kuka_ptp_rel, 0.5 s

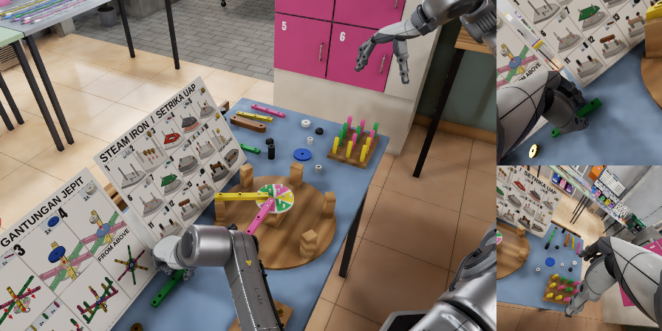R joints 99 59 -45 108 -96 107 -113, 511 -120 328, 0 0 -100, 100 0 0, 104, tips 9 -10 133, 25 112 135, 7 113 135, -11 113 131. L joints 24 76 -21 111 53 -65 44, 635 500 22, 5 0 -100, -99 -13 -5, 31, tips 15 -27 134, 26 -75 135, 7 -74 135, -11 -43 71. Torso joints 553. Base. Camera 146 769 804, 52 -55 -66, -74 -67 -2

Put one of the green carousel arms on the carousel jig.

R: PTP_REL {A1 0.01, A2 -0.08, A3 -0.05, A4 -0.10, A5 -0.05, A6 -0.01, A7 -0.04}
L: PTP_REL {A1 -0.29, A2 -0.56, A3 -0.36, A4 -0.34, A5 -0.72, A6 0.44, A7 0.00}
L: GRIP(30.7)
L: SET_thumb({thumb_x 0.3, thumb_y -1.3, thumb_z 0.5})
L: SET_index({index_x 0.0, index_y 1.0, index_z 0.0})
L: SET_middle({middle_x 0.0, middle_y 1.5, middle_z 0.0})
